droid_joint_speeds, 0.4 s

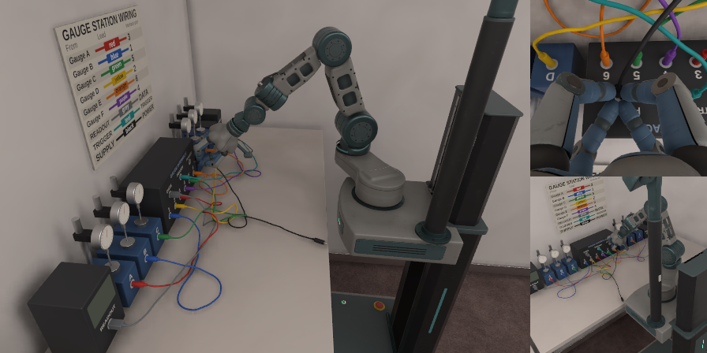R joints 63 -76 15 123 10 -3 -35, 638 -94 979, 72 -1 -70, 51 70 51, 8, tips 0 -17 154, 16 0 154, 0 9 150, -10 0 150. Torso joints 593. Base. Camera 287 956 1566, 11 -85 -52, -99 -13 0

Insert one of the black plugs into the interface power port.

[-0.01, 0.01, 0.01, -0.01, 0.00, 0.00, 0.00, 1.00, 0.000, -0.023, 0.013, 0.033, 0.000, 0.020, 0.000, 0.030, 0.018, -0.030, 0.000, 0.020, 0.000, 0.000, 0.000, 0.000]
